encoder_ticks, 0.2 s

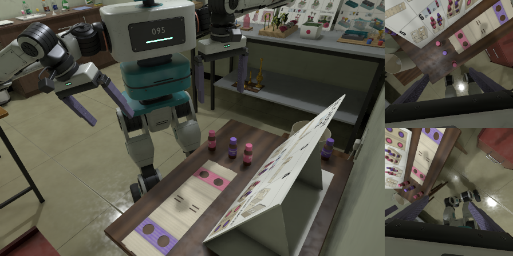R joints 68 69 -46 117 -69 98 -94, 370 -242 199, -2 40 -92, -59 -74 -31, 128. L joints 114 27 -96 98 -68 92 -110, 431 92 218, 0 0 -100, 0 -100 0, 128. Torso joints 279. Camera 1035 -267 582, -75 32 -58, 42 91 -5
2826,2835,1523,3375,1267,3159,983,128,3349,2360,951,3163,1274,3095,794,128,279

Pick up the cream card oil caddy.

2919,2763,1429,3369,1241,3179,1013,128,3348,2361,951,3164,1273,3094,794,128,280
